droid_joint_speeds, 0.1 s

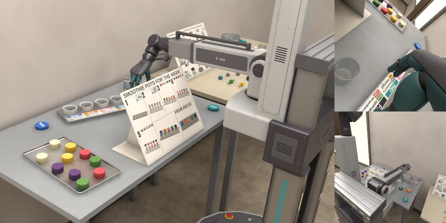R joints 2 85 116 37 -85 -91, 639 92 113, 1 0 -100, 8 100 0, 74, tips 15 3 122, 24 92 122, 6 92 123, -9 31 78, -18 32 70. Torso joints 711. Base. Camera -559 1575 914, 51 -74 -44, -80 -59 6

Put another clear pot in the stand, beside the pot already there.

[-0.05, -0.03, -0.114, 0.00, -0.04, -0.08, 0.20, 0.000, 0.000, 0.000, 0.000, 0.000, 0.000, 0.000, 0.000, 0.000, 0.000, 0.000, 0.000, 0.000, 0.000, 0.000, 0.000, 0.000, 0.000, 0.00]
